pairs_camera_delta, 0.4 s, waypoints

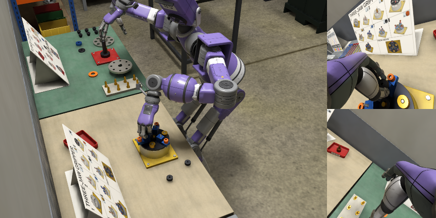R -246 -368 1834, 2 77 64, -90 29 -32, 96, tips 15 -12 123, 21 106 124, 4 106 125, -13 107 122. L -78 101 1587, 3 77 64, 35 -61 71, 19, tips 17 -29 124, 23 -63 125, 6 -62 125, -10 -43 56. Base. Camera 1211, -2 -77 -64

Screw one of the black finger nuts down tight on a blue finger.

R: position x=+0 y=+0 z=+0 rotation rx=-0.1 ry=-0.1 rz=+0.0 | L: position x=+0 y=+1 z=-1 rotation rx=+1.5 ry=+39.1 rz=+32.4 grip=-15 thumb thumb_x=+2 thumb_y=-36 thumb_z=-16 index index_x=-2 index_y=+18 index_z=-7 middle middle_x=+0 middle_y=+17 middle_z=-7 ring ring_x=+0 ring_y=+0 ring_z=+0 | base forward=+0 left=+0 turn_left=+0.0
